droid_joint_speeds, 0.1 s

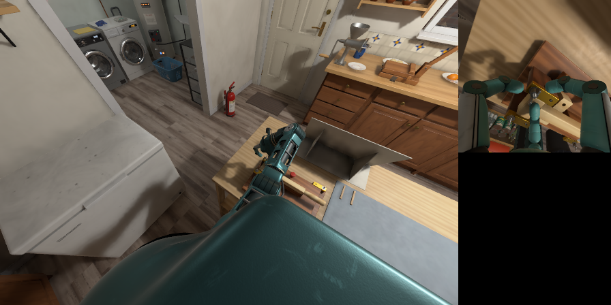R joints 86 47 56 41 -101 98, 189 -527 125, 0 0 -100, -100 -9 0, 40, tips 0 -29 136, 25 14 137, -25 14 137. Torso joints 765. Base. Head -53 54. Camera 74 -59 791, 35 -47 -81, -80 -60 0

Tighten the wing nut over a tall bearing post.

[0.00, 0.00, -0.01, 0.00, 0.00, 0.00, 0.78, 0.000, 0.066, 0.003, -0.050, -0.032, 0.002, 0.052, -0.028, 0.001, 0.000, 0.000, 0.000, 0.00, 0.00, 0.00]
